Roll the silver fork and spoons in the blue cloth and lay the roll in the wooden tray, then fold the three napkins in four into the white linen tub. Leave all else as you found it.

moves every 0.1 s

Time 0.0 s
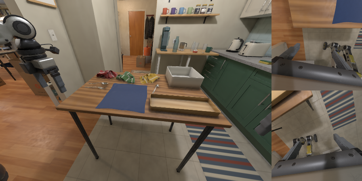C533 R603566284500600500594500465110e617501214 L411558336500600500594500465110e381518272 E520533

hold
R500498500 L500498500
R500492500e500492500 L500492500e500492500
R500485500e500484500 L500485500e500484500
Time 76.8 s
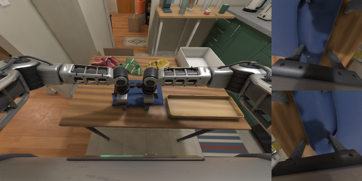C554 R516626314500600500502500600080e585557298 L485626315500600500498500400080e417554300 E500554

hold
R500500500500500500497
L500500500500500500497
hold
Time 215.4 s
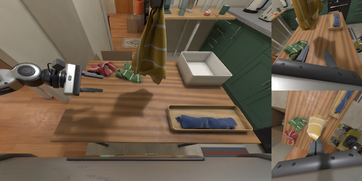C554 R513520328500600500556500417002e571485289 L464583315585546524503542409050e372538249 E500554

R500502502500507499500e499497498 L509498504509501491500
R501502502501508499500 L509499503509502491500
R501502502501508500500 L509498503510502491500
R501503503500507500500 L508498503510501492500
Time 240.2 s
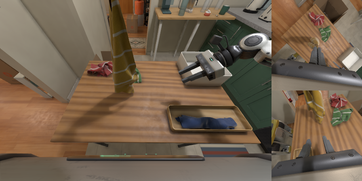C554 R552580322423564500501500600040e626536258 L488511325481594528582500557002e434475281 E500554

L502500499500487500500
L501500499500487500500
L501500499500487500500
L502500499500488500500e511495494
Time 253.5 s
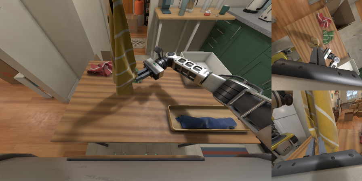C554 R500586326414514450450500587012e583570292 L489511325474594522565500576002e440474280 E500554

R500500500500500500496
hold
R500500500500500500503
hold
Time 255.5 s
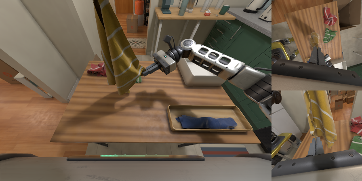C554 R509578326413537466467508594002e601558287 L479511325490599513546493589002e426476280 E500554

R513485499501507490500 L487501499497492492500e480503495
R513484499501506490500 L487501499498492492500e480503494
R513483498502506489500 L487502499498492492500e481505495
R514483497502505488500 L487504499497492492500
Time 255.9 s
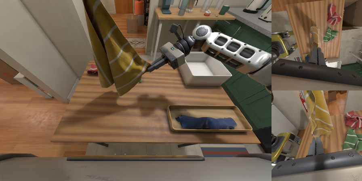C554 R515571325417551476478510597002e608550285 L473512324501600508533492594002e417478278 E500554

R515481497502504488500 L487504498497493493500
R515480497502503488500 L487505498497494493500
R515479496503504489500 L487507498496494493500
R514478496503504489500 L487508498496493493500
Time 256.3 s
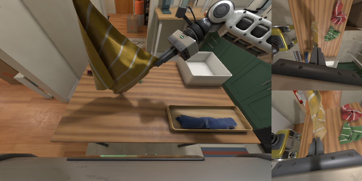C554 R521562324426565483486510598002e611541283 L467515324512599504523494597002e409482277 E500554

R514477496502504488500e504477498 L488508497497493493500
R512478496502504488500e501475501 L489508497497493493500
R510479497502504488500 L490509497497494492500
R508480497502503488500 L491509498497494493500
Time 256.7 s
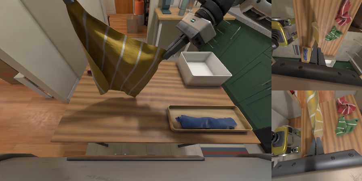C554 R527553322438578489493508599002e612531283 L463518322522598501513496599002e401487274 E500554

R505479497502502489500 L493507498498495494500
R504480497502501490500 L493508497498497495500
R504481497502501491500 L494508498499498495500
R504481498502501491500 L494509498499498495500
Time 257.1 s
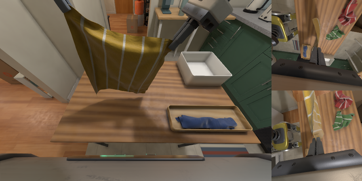C554 R529544321451587493497506600002e610524285 L460522321530595500507498600002e395491272 E500554

R504481498503501491500 L494509498499498496500
R503481498503501491500 L495509498499498496500
R503482498502501491500 L496509498499497495500
R503482498502501491500 L496510497499497495500
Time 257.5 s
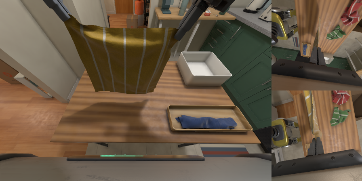C554 R530536320463593497499503600002e606517287 L458526321537593499503499600002e390496270 E500554

R503483498502501490500 L496510497499498496500
R502484498502501491500 L498509498500498496500
R501490499501501495500 L499505499500499497500
hold
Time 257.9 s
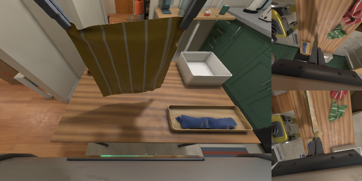C554 R531529319474597500501500600002e602511289 L456529320542591500501500600002e387500268 E500554

R501500500 L501500500
hold
L500500500
hold
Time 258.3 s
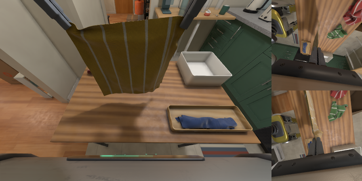C554 R531529319474597500501500600002e601511289 L457529320542591500501500600002e387500268 E500554

hold
hold
hold
hold
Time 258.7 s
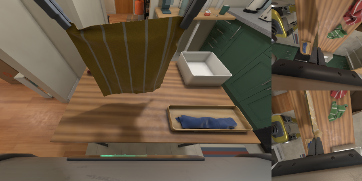C554 R531529319474597500501500600002e601511289 L456529320542591500501500600002e387500268 E500554

hold
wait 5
R500500502 L500500502
R500501514e495497503 L500501515e507495506
R500503528 L500503528
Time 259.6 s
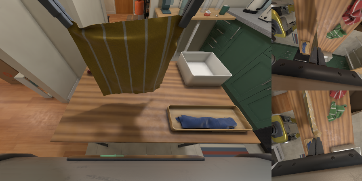C554 R531530323474597500501500600002e601510290 L456529324542591500501500600002e388499270 E500554

R500504534 L500504533
R500506531 L500505531
R500506527 L500506527
R500505524501500499500 L500506524
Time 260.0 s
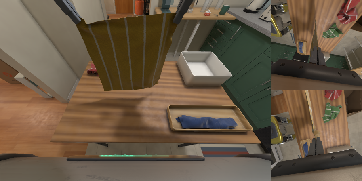C554 R532532336474597500501500600002e595511294 L457532336542591499501500600002e394498277 E500554

R500506520 L500507521500499500500
R500507516 L499507517
R500508511 L500507511
R500508507 L500508507
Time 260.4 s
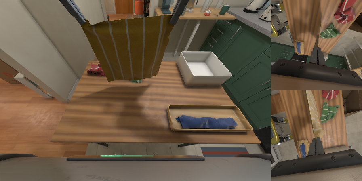C554 R532535342475597500501500600002e592512296 L457535343542591499500500600002e398499282 E500554

R500509503 L500509503
R499510500 L500510499e497500497
R500511497 L500511497
R500512496 L500512496
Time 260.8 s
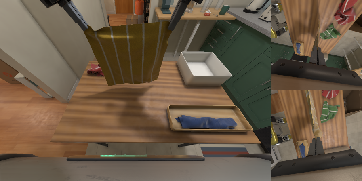C554 R532540342475597500500500600002e593515296 L457540343542591500500500600002e397500282 E500554

R501514495e507504497 L500514495
R500514495 L500514495
R500513494 L500514494
R500514494 L500514494
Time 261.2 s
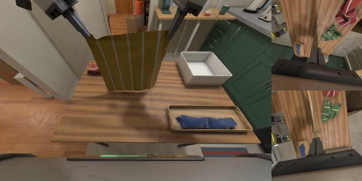C554 R532546340475597500501500600002e596517295 L457546340542591500500500600002e394503281 E500554

R500514493499500500500 L500514493
R500513492 L500513492499500500500
R501512490499499500500 L499513490
R501512488498499500500 L500512488498501500500
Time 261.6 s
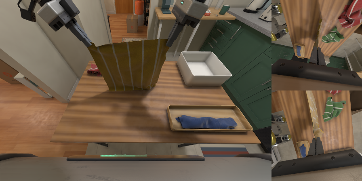C554 R532551336475597499500501600002e599520294 L456551336542591499501501600002e392505279 E500554

R500512487 L500512487
R500512487499500500500 L500512486
R500513485498500500500 L500513485499501500500
R500513484 L500512485498501500500e494502493
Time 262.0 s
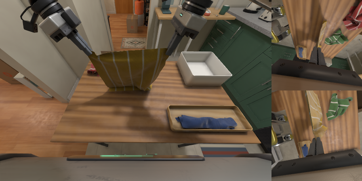C554 R532557330475597496500504600002e602523292 L457557330542591496502503600002e388508276 E500554

R500512484498499500500 L500512484
R500512484 L500512483498500500500
R500512483e509503493 L500512483
R500512483499500500500e507502494 L500512484499501500500
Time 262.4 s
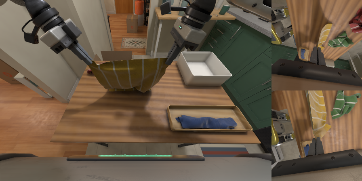C554 R532562323475597495499505600002e605526289 L457562323542591494502505600002e386509273 E500554

R500512483498500500500e506504495 L500512484499501500500
R500512484498499500500e506505495 L500512483498501500500
R500511485498499501500 L500511484
R500511485 L500511485498500500500
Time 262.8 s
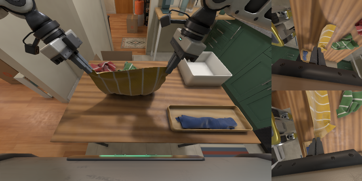C554 R531567316474596492498508600002e608527287 L457567316542590492504507600002e383511270 E500554

R500511485498500500500 L500511486498501500500
R500511486 L500511486498501500500
R501511486498499500500 L499511486498501500500
R501511486497499500500 L500511486498501500500
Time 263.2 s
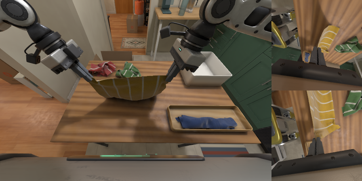C554 R532572309474596489497510599002e610529285 L456572310542590489505510599002e381514268 E500554

R500510486 L500510486498501500500
R500510486498500500500 L500510486498501500500
R500510487498500500500 L500510486498500500500
R500510487498500500500 L500511486498501500500
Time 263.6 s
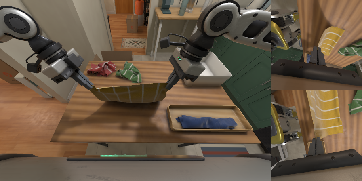C554 R532576304475596486497513599002e611532284 L457576304542590486506513599002e379516266 E500554

R500510486498499500500 L500511486498501500500
R500510486498499500500 L500510487498501500500e496503495
R500510486498499500500 L500509487498501500500e498500496
R501510487498500500500 L500509487498501500500e497504496
